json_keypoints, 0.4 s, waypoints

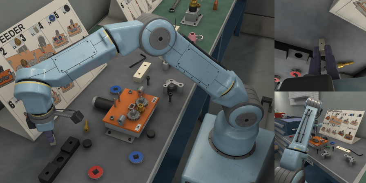R 534 374 41, 0 0 -100, 56 -83 0, 9. Camera 63 773 698, 33 -68 -66, -91 -41 -3
{"arm": {"points": [533.8, 374.4, 161.0, 525.6, 386.2, 41.0, 541.9, 362.3, 41.0]}}

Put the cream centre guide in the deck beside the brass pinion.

{"arm": {"points": [501.0, 335.7, 198.9, 494.0, 342.6, 78.9, 508.1, 328.5, 79.0]}}
